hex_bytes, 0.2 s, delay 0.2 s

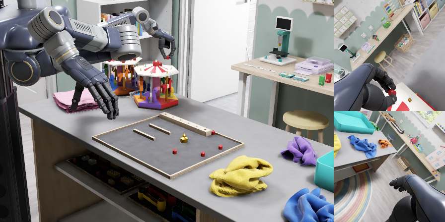R -175 430 1148, 2 100 0, 93 -2 -37, 96, tips 15 -12 123, 21 106 124, 4 106 125, -13 107 122, -28 104 102. L 14 563 2242, 8 100 3, -91 8 -40, 8, tips 15 -35 124, 24 -58 125, 6 -59 125, -10 -42 57, -22 -41 52. Base. Camera 816, 1 35 94, 100 -2 0

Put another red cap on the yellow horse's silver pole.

80080080080080080000080080080080080080080080080080080080080080080075D77181B800800800FFF800800800800800800800800800800800800800800800800800800
